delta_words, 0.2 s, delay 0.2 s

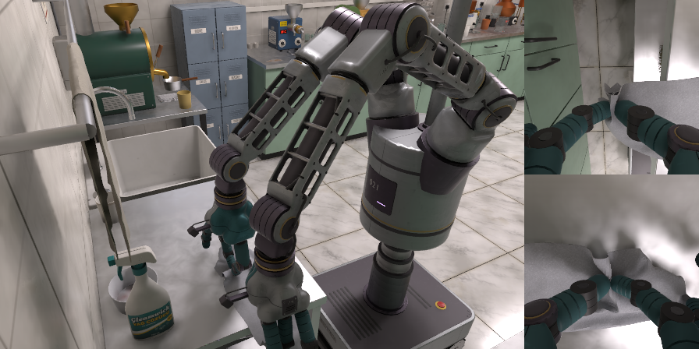R -87 798 809, -1 100 4, -49 -4 87, 0, tips 0 -17 232, 37 124 232, 0 10 236, -37 124 232. L 26 796 561, 1 100 -4, -40 4 92, 0, tips 0 18 232, 37 -135 228, 0 -10 235, -37 -125 232. Camera 1695, 0 52 86, 100 0 0

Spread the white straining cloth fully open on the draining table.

R right 0 tipaway 0t500512495m500482492r500500500 L tipaway 0 open 39t500518500i500469476m500477499r500465478
